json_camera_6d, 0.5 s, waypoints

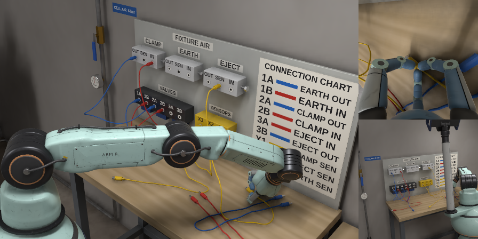R 254 251 1418, -27 48 84, 35 86 -37, 9, tips 0 -15 131, 8 4 132, -12 6 133. Base. Camera 880, 0 -89 -46
{"arm": {"position": [0.254, 0.251, 1.418], "rotation": [0.895, -0.197, 0.399, 0.355, 0.857, -0.374], "gripper": 0.009, "thumb": [0.000, -0.015, 0.131], "index": [0.008, 0.004, 0.132], "middle": [-0.012, 0.006, 0.133]}, "base": [0.000, 0.000, 0.000]}

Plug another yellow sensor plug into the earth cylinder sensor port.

{"arm": {"position": [0.254, 0.224, 1.404], "rotation": [0.896, -0.198, 0.397, 0.354, 0.858, -0.372], "gripper": 0.000, "thumb": [0.000, -0.010, 0.130], "index": [0.000, 0.000, 0.127], "middle": [-0.004, 0.002, 0.128]}, "base": [0.000, 0.000, 0.000]}
